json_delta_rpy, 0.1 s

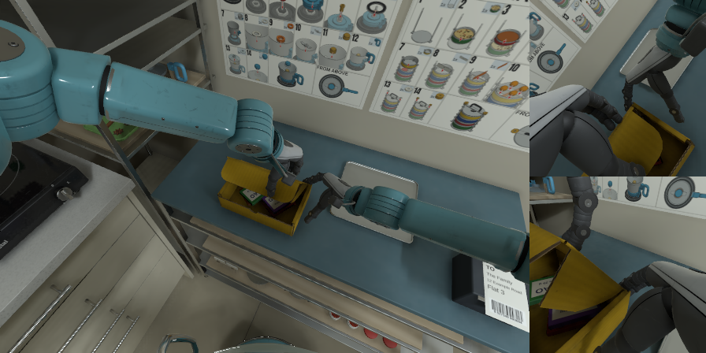R 480 -116 56, 5 59 -81, 100 -9 0, 96, tips 15 -12 123, 21 106 124, 4 106 125. L 462 -41 159, -10 8 -99, -76 64 13, 62, tips 15 -7 124, 21 -84 125, 4 -84 125. Base. Head 0 52. Camera 117 0 621, 62 0 -79, 0 -100 0

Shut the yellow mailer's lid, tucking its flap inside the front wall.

{"left": {"position": {"x": 0.6, "y": -0.5, "z": -7.7}, "rotation": {"roll": -1.9, "pitch": -2.1, "yaw": 0.0}, "grip": 0.47, "thumb": {"thumb_x": -0.1, "thumb_y": -3.1, "thumb_z": 0.0}, "index": {"index_x": -0.1, "index_y": 2.2, "index_z": 0.0}, "middle": {"middle_x": 0.0, "middle_y": 1.3, "middle_z": 0.0}}}
